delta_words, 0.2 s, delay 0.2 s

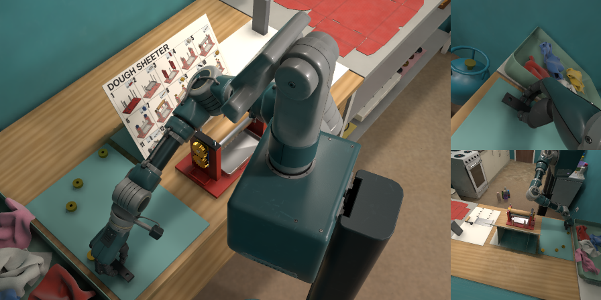R -276 1181 519, 0 100 0, -66 0 -75, 17, tips 15 29 125, 24 61 126, 6 62 126, -10 41 57, -21 41 52. Base. Camera 1220, 0 80 60, 100 0 0

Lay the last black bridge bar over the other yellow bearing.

R up 17 close 15t502515496i499493498m499493497r500501499l500500500 B500500500
